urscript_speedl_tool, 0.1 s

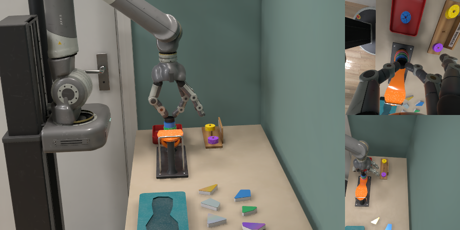R -34 607 1838, -1 100 1, 99 1 15, 11, tips 0 -18 174, 30 101 173, 0 16 176, -30 102 173. Camera 755, -1 32 95, 100 4 0

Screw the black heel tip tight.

speedl(in_tool([0.004, 0.009, -0.002, -0.02, 0.01, 1.47]), a=5)
rq_move(255)
set_thumb([0.000, 0.000, 0.000])
set_index([0.000, -0.016, 0.008])
set_middle([0.000, 0.000, 0.000])
set_ring([0.000, -0.009, 0.001])
